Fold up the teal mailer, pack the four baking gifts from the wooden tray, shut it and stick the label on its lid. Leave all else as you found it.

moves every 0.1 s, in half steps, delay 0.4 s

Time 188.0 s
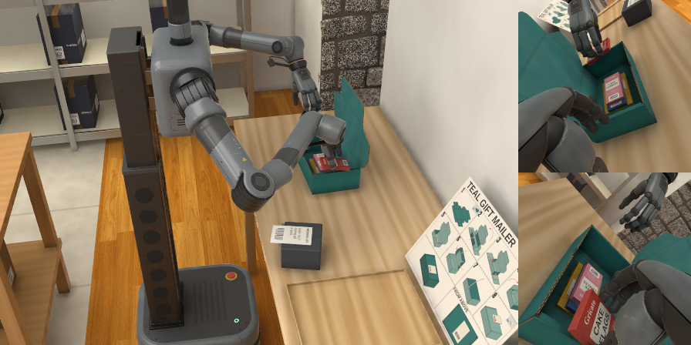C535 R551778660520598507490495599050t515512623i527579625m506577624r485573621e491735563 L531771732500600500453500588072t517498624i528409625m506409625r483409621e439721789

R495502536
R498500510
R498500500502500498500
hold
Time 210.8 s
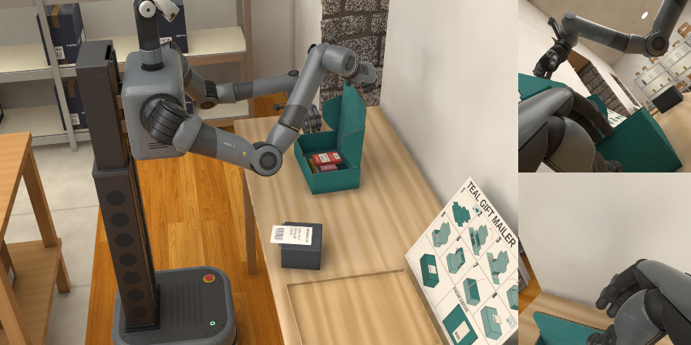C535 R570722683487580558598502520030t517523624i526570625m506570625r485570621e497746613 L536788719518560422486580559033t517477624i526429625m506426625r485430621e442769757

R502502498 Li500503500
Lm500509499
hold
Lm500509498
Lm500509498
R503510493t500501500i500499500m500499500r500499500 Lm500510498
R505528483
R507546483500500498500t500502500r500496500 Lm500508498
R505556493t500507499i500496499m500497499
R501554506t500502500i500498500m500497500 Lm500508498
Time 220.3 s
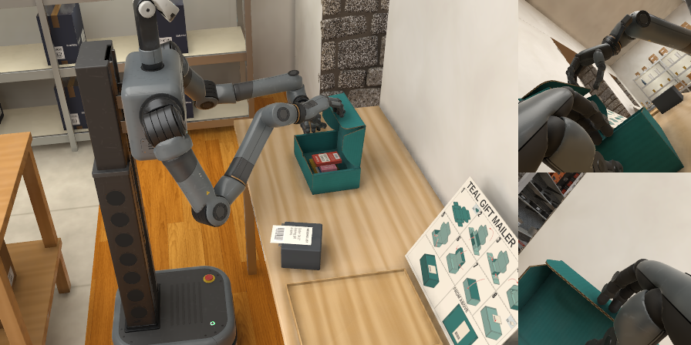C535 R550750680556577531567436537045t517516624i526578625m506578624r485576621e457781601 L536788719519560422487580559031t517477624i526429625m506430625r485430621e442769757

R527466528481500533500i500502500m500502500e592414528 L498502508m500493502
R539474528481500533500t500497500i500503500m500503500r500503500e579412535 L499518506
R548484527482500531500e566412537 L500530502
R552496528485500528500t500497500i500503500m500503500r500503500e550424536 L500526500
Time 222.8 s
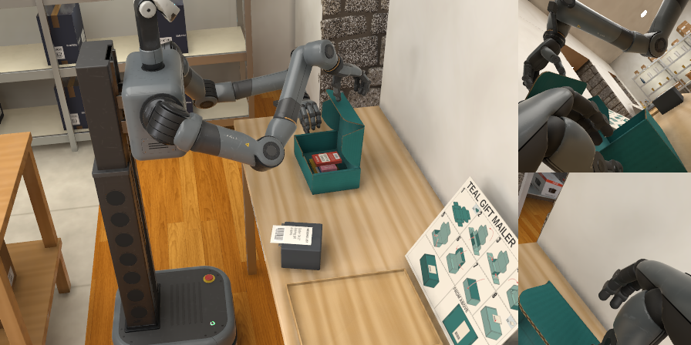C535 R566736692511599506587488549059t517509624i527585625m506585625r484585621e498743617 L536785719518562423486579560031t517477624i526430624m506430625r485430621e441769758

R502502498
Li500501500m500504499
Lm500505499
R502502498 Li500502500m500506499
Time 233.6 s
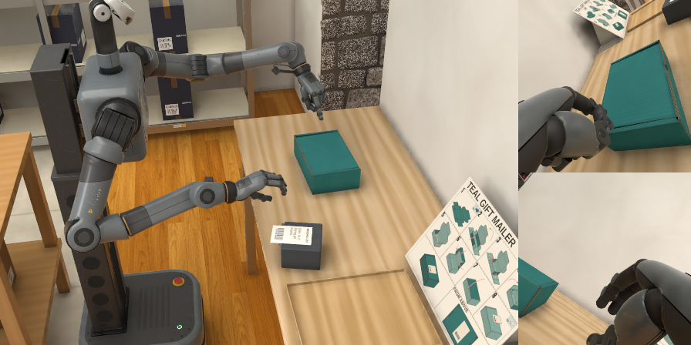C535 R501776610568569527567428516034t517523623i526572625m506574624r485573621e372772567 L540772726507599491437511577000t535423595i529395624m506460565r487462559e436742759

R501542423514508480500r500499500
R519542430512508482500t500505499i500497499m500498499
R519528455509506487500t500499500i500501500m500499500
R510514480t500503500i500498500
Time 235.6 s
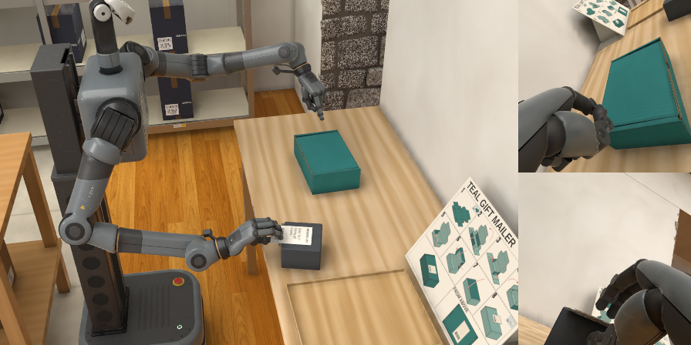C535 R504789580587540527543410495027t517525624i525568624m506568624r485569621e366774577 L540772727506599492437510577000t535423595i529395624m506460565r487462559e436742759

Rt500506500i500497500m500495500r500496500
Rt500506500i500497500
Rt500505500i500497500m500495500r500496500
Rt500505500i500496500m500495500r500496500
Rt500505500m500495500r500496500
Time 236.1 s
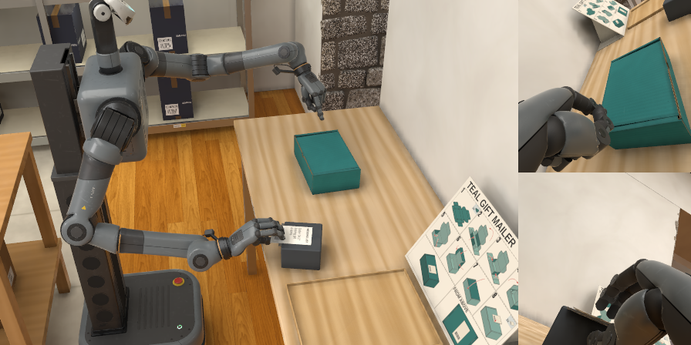C535 R504789580587541527543410495024t517527624i525568624m506567624r486568621e367775577 L540772727506599492437510577000t535423595i529395624m506460565r487462559e436742759

Rt500505500i500496500m500495500r500496500
Rt500505500i500496500m500501500r500496500
Rt500505500m500501500r500501500
Rt500505500i500496501r500501500
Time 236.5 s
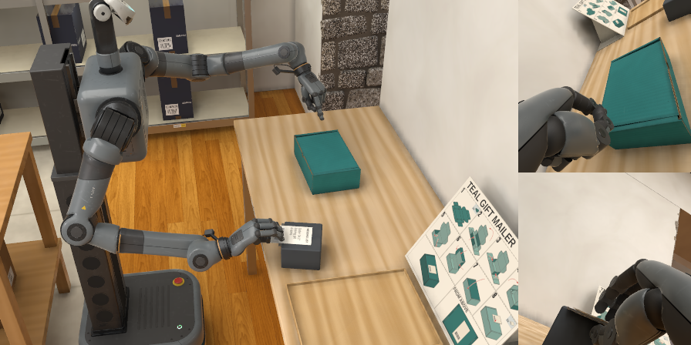C535 R504789580587541527543410495012t517534624i525563624m506561625r486563621e367775577 L540772727506599492437510577000t535423595i529395624m506460565r487462559e436742759

Ri500496501
Ri499495500
Rt500503499i500497499m500498499
Rt501508497i500495498m500497499r500499500
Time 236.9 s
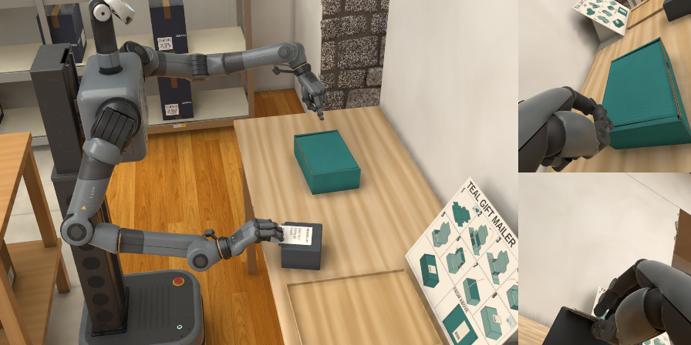C535 R504789580587540527543410495004t517540624i525559624m506561625r486562621e367775577 L540772727506599492437510577000t535423595i529395624m506460565r487462559e436742759

Rt501512495i499492496m500496498
Rt502513495i499491496m500496498r500498499
L500500500
Rm500496499
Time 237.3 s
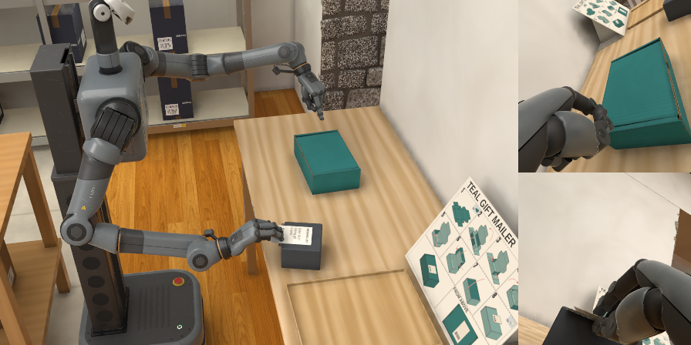C535 R504789580587540527543410495001t517542624i524557625m506561625r486562621e367775577 L540772727507599492437510577000t535423595i529395624m506460565r487462559e436742759

hold
hold
R494490499t501510496
R490476500
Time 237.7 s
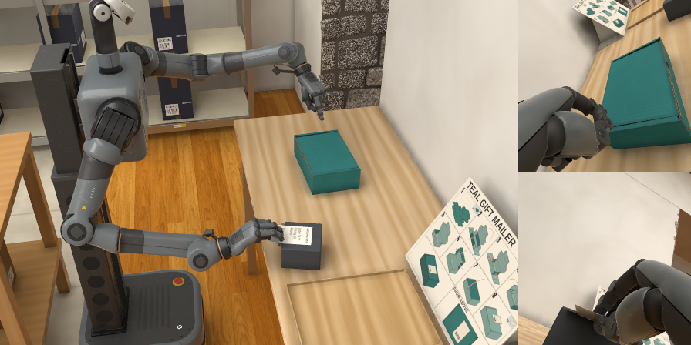C535 R504788580587540527543410495000t517544623i524557625m506560624r486561621e367775577 L540772727506599492437510577000t535423595i529395624m506460565r487462559e436742759

R481454504500498500500
R475438512t502507498i499493498
R480426531500496498500t501505498i500494498r500501500
R487422548501492496500
R508436563501492494500m500498499
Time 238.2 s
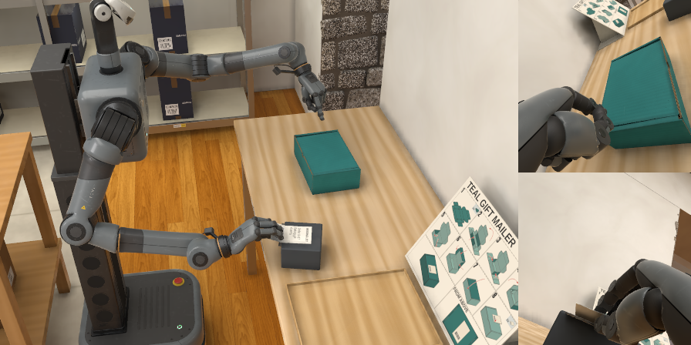C535 R504786580587541527543410495000t516545622i524556624m506559625r486561620e366774577 L540772727506600492437510577000t535423595i529395624m506460565r487462559e436742759

R531456571501492494500
R550476577499492494500
R562488579499492494500t502507498
R566492580501492494500
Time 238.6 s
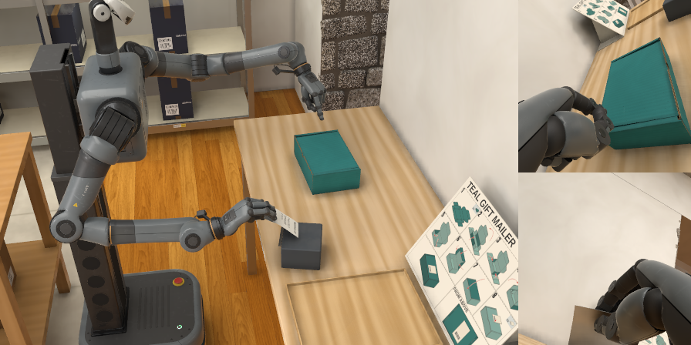C535 R499771586587540530543410496000t516544623i524555624m506559624r486561620e361771576 L540772726506599492437510577000t535423595i529395624m506460565r487462559e436742759

R568492582501492496500t502508497m500497498
R568492582501492496500t502510497i499493498
R566492582501492496500
R566492582499492496500i499492497
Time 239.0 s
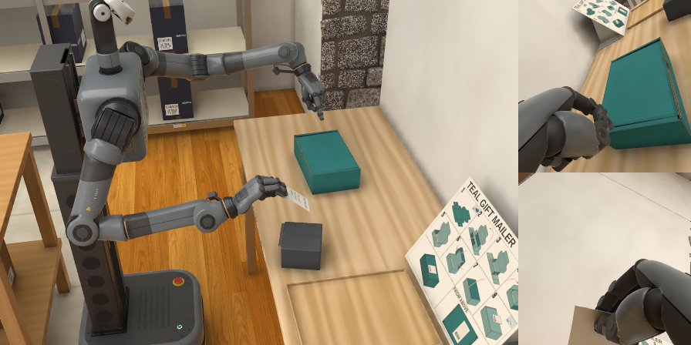C535 R509765603587536535539408498000t516544623i524555624m506559624r486561620e372778580 L540772727507599492437510577000t535423595i529395624m506460565r487462559e436742759

R568492582499492496500m500496499
R568492582501492496500
R566494582501492494500
R559496583501492494500
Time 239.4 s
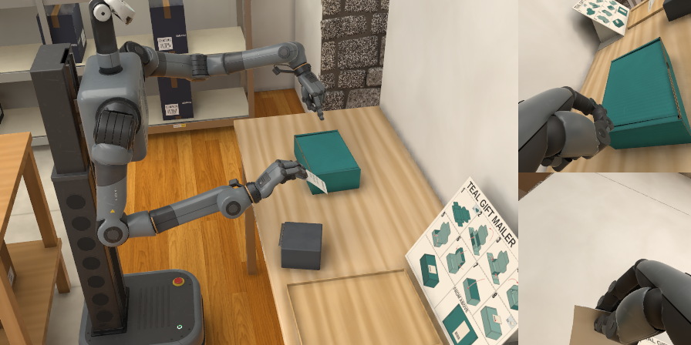C535 R524763621586533540535407500000t517544623i524556625m506559624r486561620e389784587 L540772727507599492437510577000t535423595i529395624m506460565r487462559e436742759

R547502586501492496500
R523510594499492496500
R504518598499494496500
R493520602501494496500
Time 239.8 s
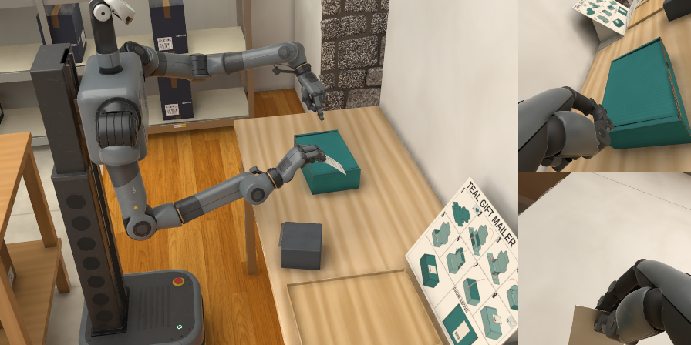C535 R538761639584529546532405502000t517544623i524556625m506559624r486561620e407786596 L540772727507599492437510577000t535423595i529395624m506460565r487462559e436742759

R491520598501492496500e510494543
R494518576501494496500e512494521
R495512548500496498500e510496510
R495506524e503498505
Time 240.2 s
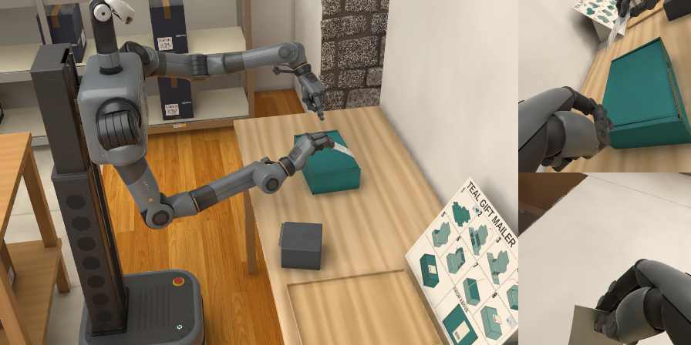C535 R544763660582526550528404504000t517544623i524556625m506559625r486561620e416785608 L540772727506599492437510577000t535423595i529395624m506460565r487462559e436742759

hold
hold
hold
R500512500 L512502480500504500500
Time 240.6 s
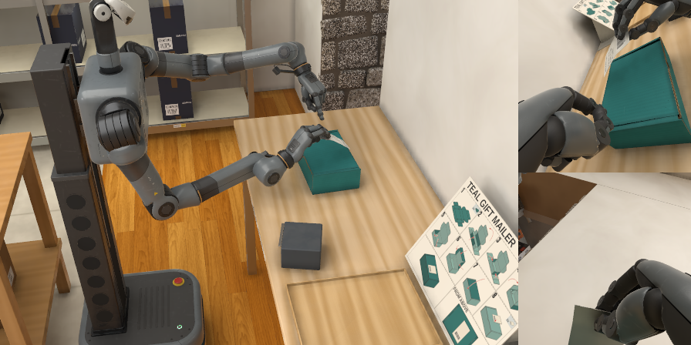C535 R543766677581524554525403505000t517544623i524556625m506559625r486561620e418783615 L540772727506599492437510577000t535423595i529395624m506460565r487462559e436742759

R498526502e500502490 L526506458502508502500
R494538501e499502484 L541510435504512503500
R492544498e497502483 L550510422504512503500
R488540500e494502487 L541508433502510500500
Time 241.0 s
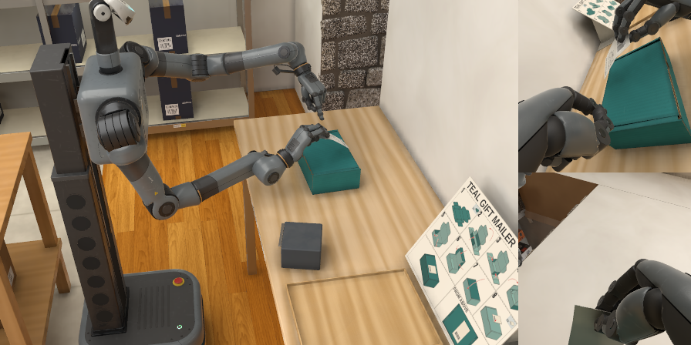C535 R542766678580524554525403505000t517544623i524556625m506559625r486561620e418783615 L540772727506599492437510577000t535423595i529395624m506460565r487462559e436742759

R490530498t502507497i500494498m500497498e494502491 L525504456502508500500
R492516500t501502499i500498499m500499499e497502495 L510502481
Rt500499500i500501500m500501500e498500498 L503500496
Rt500499500i500501500m500502500r500502500
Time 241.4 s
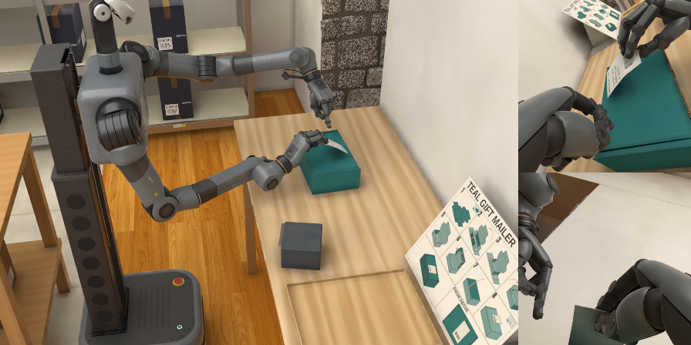C535 R541774678580524554525403505000t517544623i524556625m506559625r486561620e418784612 L548774714504600493443508582000t535423595i529395624m506460565r487462559e447738748

Rt500498500i500502500m500502500r500503500 L500500500
Rt500497500i500503500m500503500r500503500
Rt500492500i501506500m500506500r499506500
Rt500487500r499506501
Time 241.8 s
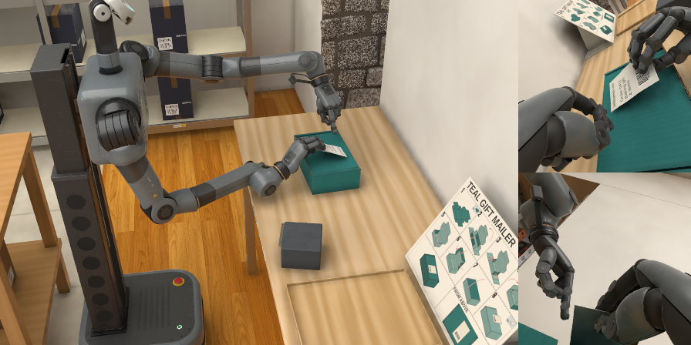C535 R540778678580524554525403505000t517544623i524556625m506559624r486561620e417784611 L551774708503600494446507584000t535423595i529395624m506460565r487462559e451735742

Rt500487500m500502500r500503501
Rt500489500m500498500
Rr500497500
Rt501497500r500496500
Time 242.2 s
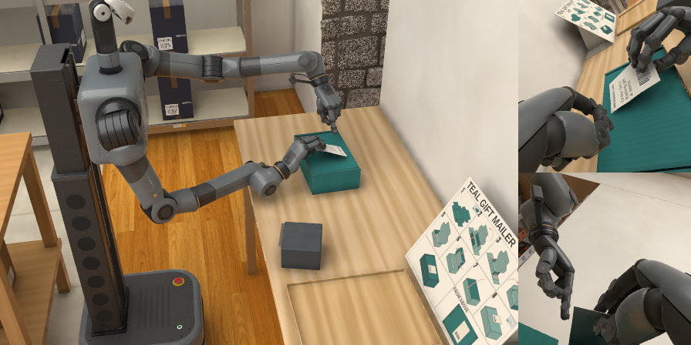C535 R540778678580524554525403505005t517540623i525560625m506563624r486566620e417784611 L551775708503600494446507584000t535423595i529395624m506460565r487462559e451735742

Rt501499501r500496500
Rt501501501r500497500
Rt500502501
Rt500503500
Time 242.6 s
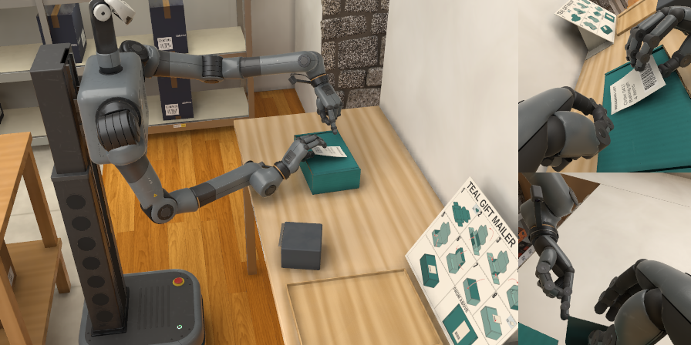C535 R540778678580524554525403505021t517526623i525563625m506564624r486568621e417784611 L551775708503600494446507584000t535423595i529395624m506460565r487462559e451735742

Rt500504500
hold
Rt499503500
Rt499502500
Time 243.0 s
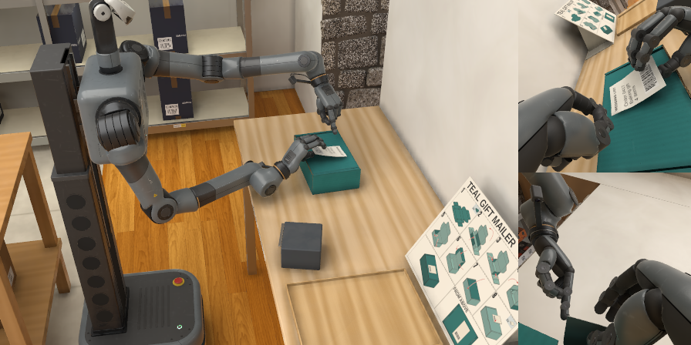C535 R540778678580524554525403505021t517526624i525563625m506564624r486564621e417784611 L551775708503600494446507584000t535423595i529395624m506460565r487462559e451735742

hold
Rt500501500
hold
L501504486
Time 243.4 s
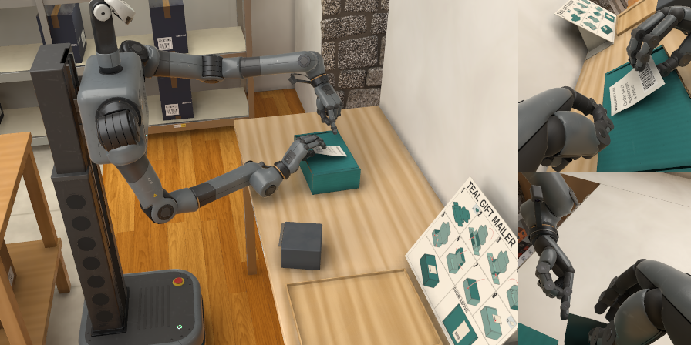C535 R540778678580524554525403505017t517530624i525563625m506564624r486564621e417784611 L551775708503600494446507584000t535423595i529395624m506460565r487462559e451735742

L500516455
Rt500500499 L499526441
L498526449
L500530469
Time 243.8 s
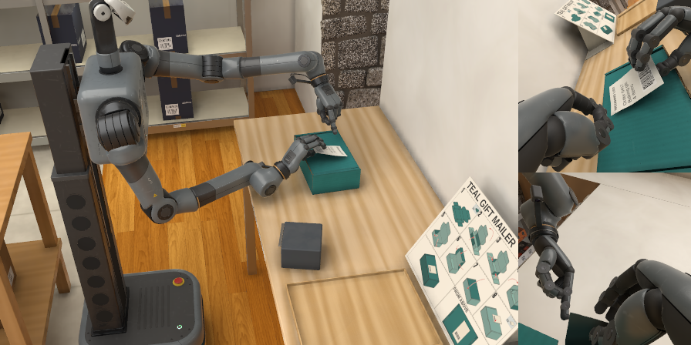C535 R540778678580524554525403505016t517531624i525563625m506564624r486564621e417784611 L551775708503600494446507584000t535423595i529395624m506460565r487462559e451735742

Rt500499500 L501544486
L499548496
L498532498
R502500500 L498516500i501495497
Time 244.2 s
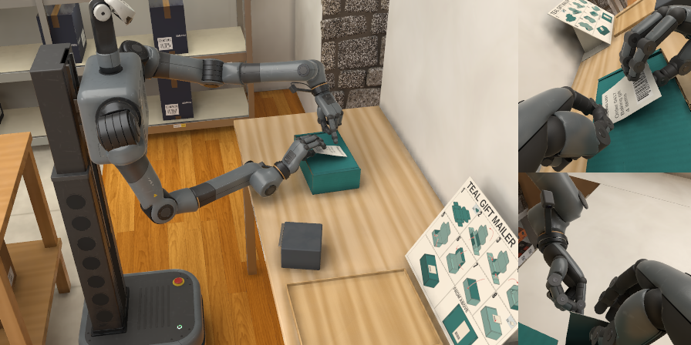C535 R540778678580524554525403505015t517531623i525563625m506564624r486564621e417784611 L551779698503600494446507584000t535423595i529395624m506460565r487462559e451738738

R506502499 L500492500i501496497
R508504500 L492476498i501496497
R506504499500502500500t500501500 L470472496i501496496e481508537
L457490500i500496497e471518545
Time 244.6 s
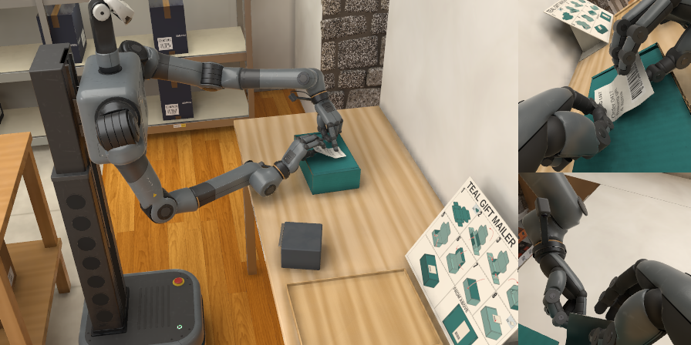C535 R539778678580524554525403505018t516529624i525563625m506564624r486564621e417784611 L551785696505600492446509583000t535423595i529394623m506460565r487462559e451740736

R498498502500500500500 L467520502e477522526
Rt500500501 L485540501i500499500
L498546500i500501500
L498540500i500502501
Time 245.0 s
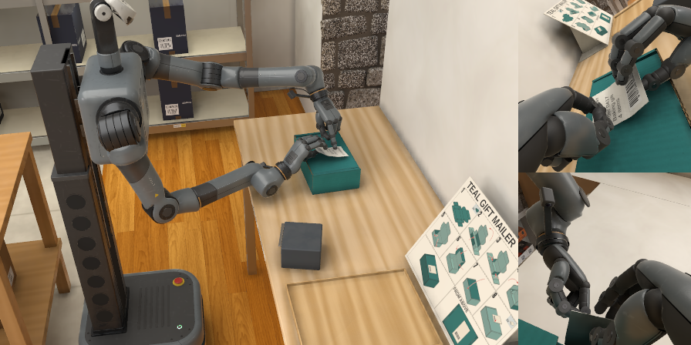C535 R541778678581524554525403505016t517530623i525563625m506564624r486564621e418784611 L549781696504600494446507584000t535423594i529391622m506460565r487462559e449741740

Li500504502
R498504500 Li500505502
R493504497 L501522496
R481500494 Li499508503
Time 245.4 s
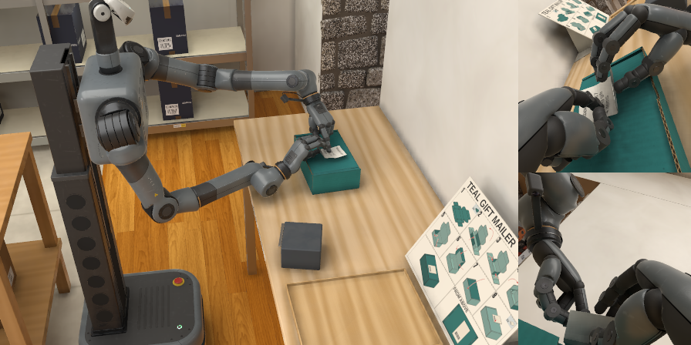C535 R541778678581524554525403505017t516530624i525563625m506564624r486564621e418784611 L544786696505600493446509583000t535423594i530386619m506460565r487462559e445745744

R471498490 L501522496
R467498490 Li499508504
R465500491 Li499509504
R471502492 Li499510504
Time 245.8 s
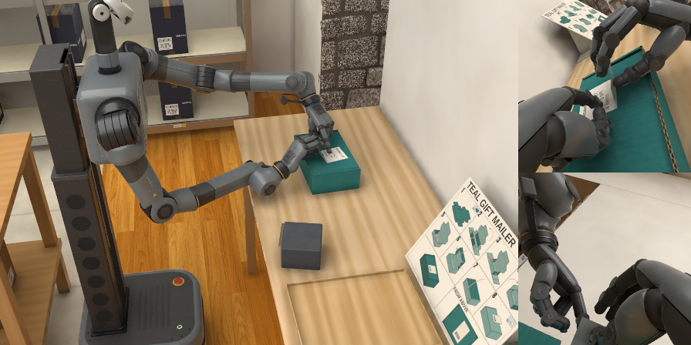C535 R539778678581524554525403505016t517531624i525563625m506564624r486564621e416784611 L544787697506599490445511583000t535423594i530383618m506460565r487462559e444746744

R484502497 L500522498i499512505
R496502499 Li499513505
Li499514505
R504502499
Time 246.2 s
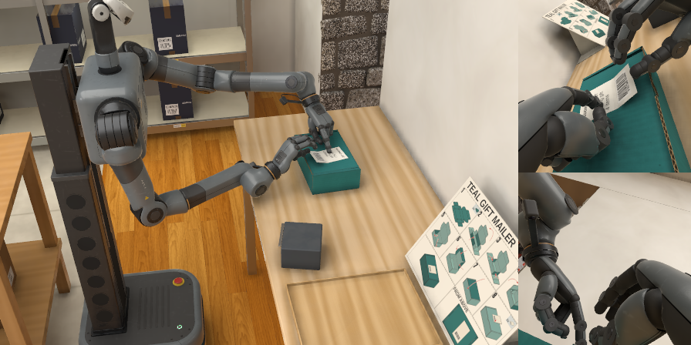C535 R531777676581524554525403505016t517531624i525563625m506564624r486564621e409786610 L544787696506599490445512583000t535423594i530384618m506460565r487462559e444747744

Li498515505
Li498515505
Li498516505
hold
R508504502 Li498516505
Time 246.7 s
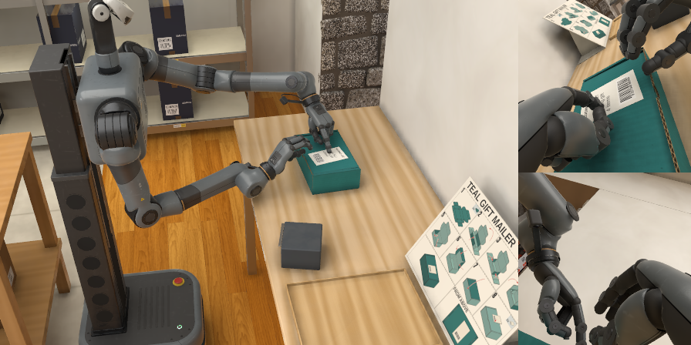C535 R528777676581524554525403505016t517531624i525563625m506564624r486564621e406786609 L544787696506599490446512583000t535423594i530387619m506460565r487462559e445746744

Li498517505
R506504499
Li498517505
hold
Li498518505
R500496490 L497502504
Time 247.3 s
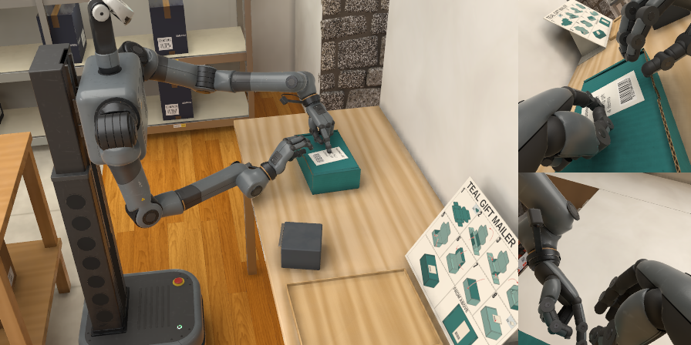C535 R529777676581524554525403505016t517531624i525563625m506564624r486564621e406786609 L544786696507599490446512583000t535423594i530388620m506460565r487462559e445746744

R497484475t500499500 L498470502
R497478461t500497500i500503500m500502501r500502500 L519464485
R503480454t500499500i500501500m500500501r500500499 L545478458i500501500
R508484447t500495499i500504500m500504500r500504500 L539512457i501488497
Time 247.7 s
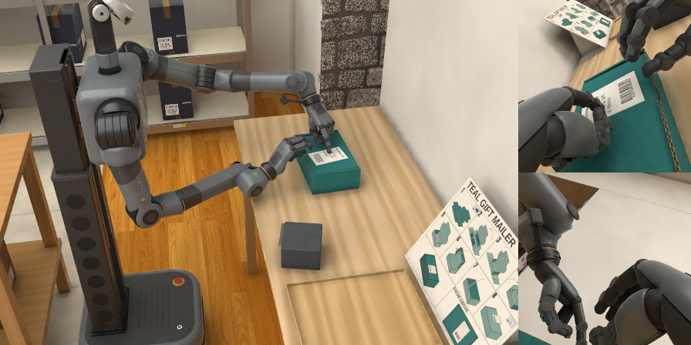C535 R529777675581524554525403505016t517531624i525563625m506564624r486564621e406786609 L544786695506599490445512583000t535423594i530389620m506460565r487462559e445746744

R513486445t500500499i500499500m500500499r500500501 L519542477i501486496
R510488449t500495500i500505500m500505500r500505500 L504542499i501490497
R509484455t500499500i500501500m500501500r500501500 L497526506
R514488450t500494500i501507500m500506500r499507500 L500502502i500499500
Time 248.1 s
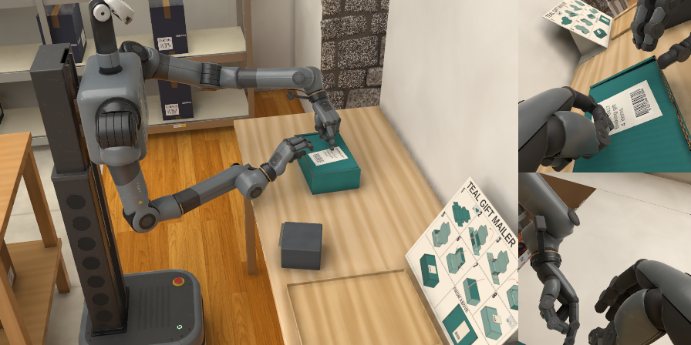C535 R529773667581524554526403505019t517529624i525565625m506565625r486564620e405787604 L550781690504600493446508584000t535423594i528403624m506460565r487462559e450741739

R516490446t500499500i500501500m500501500r500501500 L501472496
R513488445t500495500i500505500m500505500r500505500 L472466497i500502501
R508484449t500499500i500500499m500501500r500500499 L427480498
R505482452t500494500i501505500m500506500r499506500 L426516502
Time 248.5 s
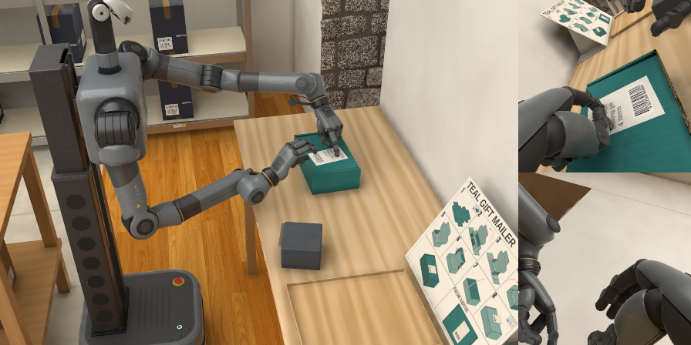C535 R531770656581524554525403505026t517526624i525568625m506568625r486568621e406786595 L550786690505600492446509583000t535423594i530388619m506460565r487462559e451741734

R507484452t500499500i500501500m500501500r500501500 L463544503
R511490455500500500500t500494500i501506500m500505500r500506500 L494544499
R511496463t500494500i501506500m500506500r499506500
R508498479m500505500 L500498498
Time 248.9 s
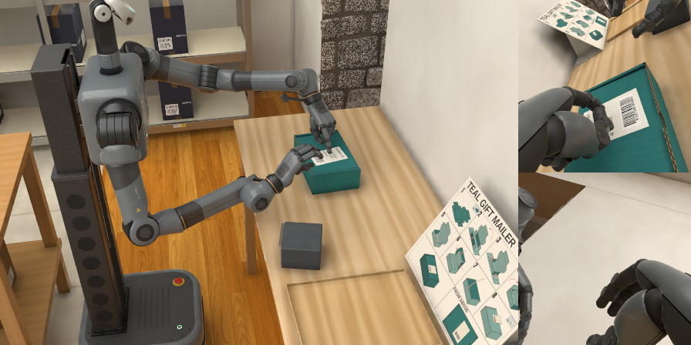C535 R534767644581524554526403505034t516522624i526572624m506572625r485572621e407785587 L541781689504600494446507584000t535423594i530390621m506460565r487462559e447745742

L500472498i500502501
L487466483
L464480465e489504514
R496498499 L462514466502500500500
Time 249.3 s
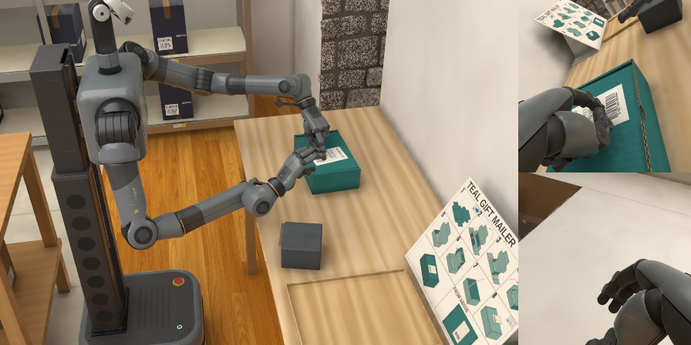C535 R535764635581524554525403505047t516515624i526578625m506579625r485579621e408782580 L539786689505600492446509583000t535423594i530389620m506460565r487462559e443749744

L483542484i500499500
L498542498
L502520500
L500498502
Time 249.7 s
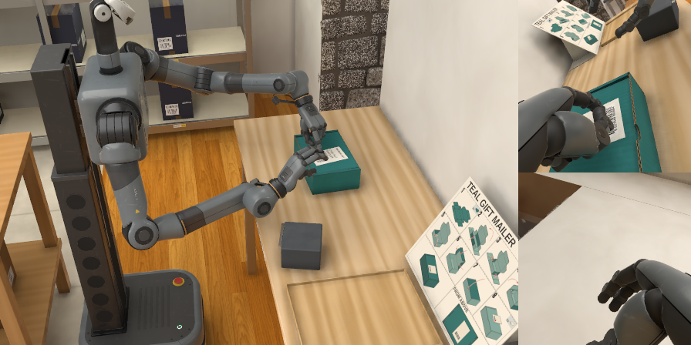C535 R536764635581524554525403505049t516514624i527580625m506580625r484580621e408782579 L535781684504600494446507584000t535423594i529391621m506460565r487462559e442749746

L502470500i500502500
L494464523
L481480557
L479514557
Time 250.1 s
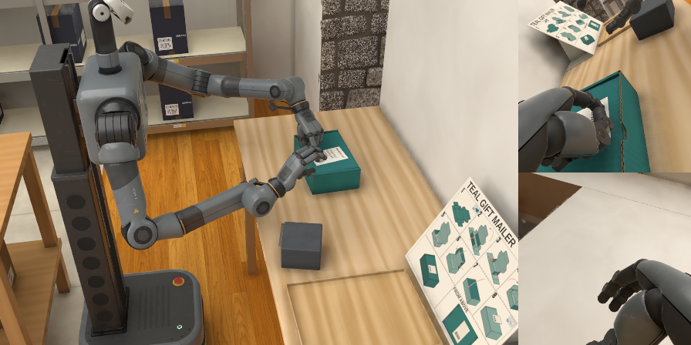C535 R535764635581524554525403505049t516514624i527580625m506580625r484580621e408782579 L533786683505600493446509584000t535423594i530388620m506460565r487462559e440751746

L490542529
L499542504
hold
L498516498i500501501
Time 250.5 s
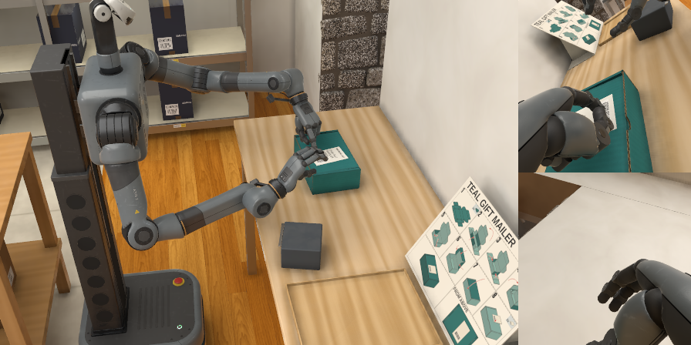C535 R536764635581524554526403505049t516514624i527580625m506580625r484580621e408782579 L531781691504600494445507584000t535423594i530390620m506460565r487462559e438750750

Li500502501
hold
L500514498
hold
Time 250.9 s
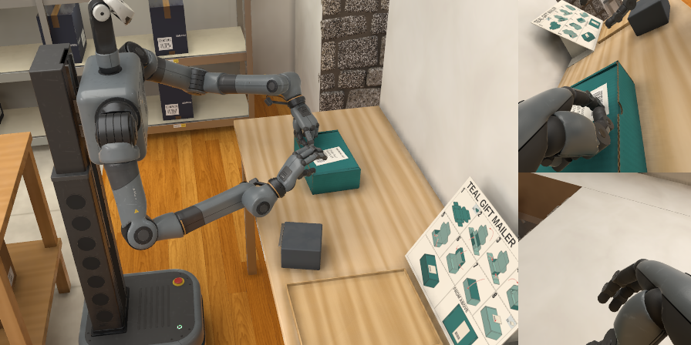C535 R535764635581524554525403505049t516514624i527580625m506580625r484580621e408782579 L530786693505600493445509583000t535423594i530389620m506460565r487462559e435752751

Li500502502
Li500503502
R500502498
Li500501501
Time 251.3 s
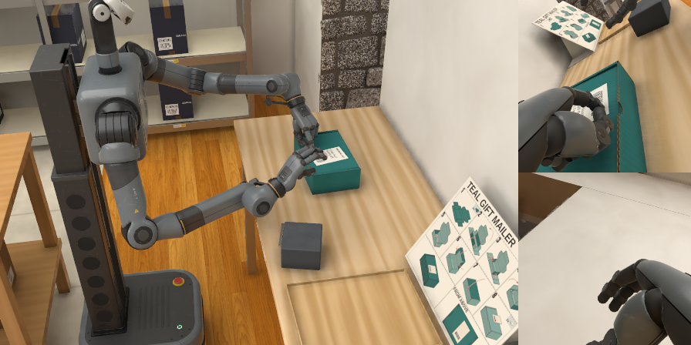C535 R535764635581524554525403505049t516514624i527580625m506580625r484580621e408782579 L530786693505600492445510583000t535423594i530389620m506460565r487462559e435752752

R503502496
hold
Li500502500
Rt500498500i500502500m500502500r500501500 L501510496
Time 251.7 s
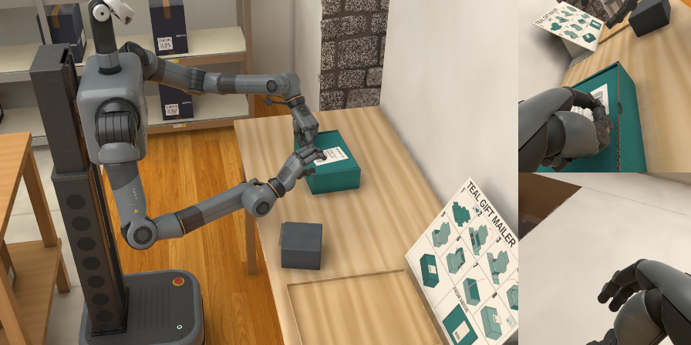C535 R535764635581524554525403505049t516514624i527580625m506580625r484580621e408782579 L530786693505600492446510583000t535423594i530389621m506460565r487462559e435752752

L501492496
Rt500497500i500503500m500503500r500502500 L500470502
Rt501497500i500503500m500503500r500503500 L494448519504496501500i500502500
Rt501497500i500503500m500503500r500503500 L484438540500490498500i500500499
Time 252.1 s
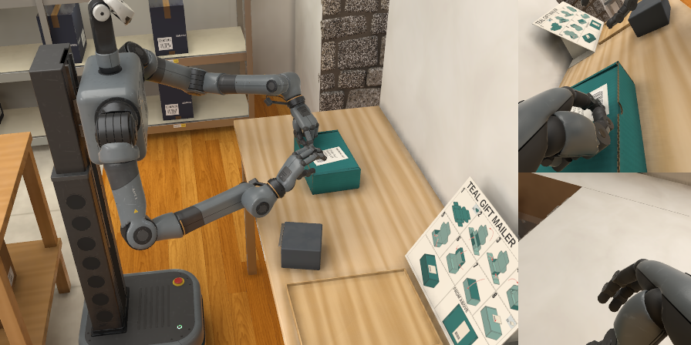C535 R535764635581524554525403505049t516514624i527580625m506580625r484580621e408782579 L530786693505600492446510583000t535423594i530389621m506460565r487462559e435752752

R498498502t500496500i500504500m500504500r500505500 L473452568498482498500i500499499
R499500504r500503500 L466468593496478497500i500498500
Rt500495500i500505500m500505500r500505500 L464478603494476497500
Rt500497500i500503500m500503500r500503500 L465480597494478497500
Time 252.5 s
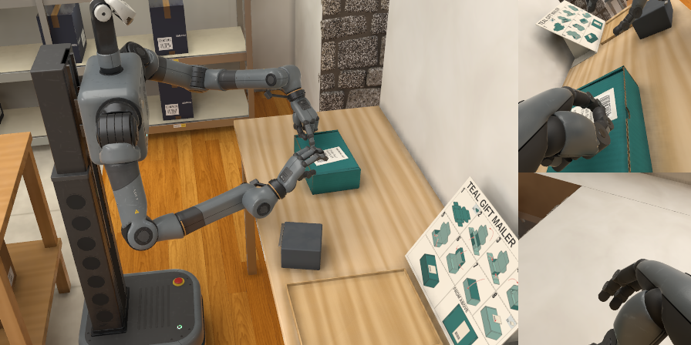C535 R536765634581524554526403505056t517511624i527583625m506583625r484583621e408782579 L530778695505600494444508582000t535423594i529392621m506460565r487462559e436750753

R498500498t500495500i500505500m500505500r500505500 L470482580496480497500
Ri500503500m500503500r500503500 L476484561498484500500
R500500498t500496500m500503500r500503500 L488492532500492500500
Rt500498500i500501500 L498498512
